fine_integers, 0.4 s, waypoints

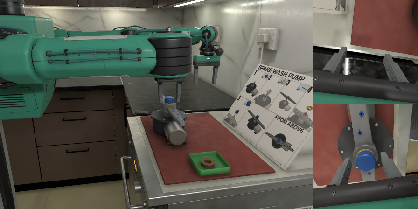R 573 0 145, 0 0 -100, -100 0 0, 60. L 776 119 180, 0 0 -100, -100 4 0, 76. Base. Camera 299 -899 425, 23 92 -31, 97 -24 1
57295,-13,14478,-22195,22231,41,5985,77647,11884,17999,-21713,22697,36,7631,0,0,0

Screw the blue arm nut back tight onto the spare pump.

57247,-103,15782,-22549,21894,55,5986,77652,11906,17981,-21708,22691,49,7631,1,-1,1
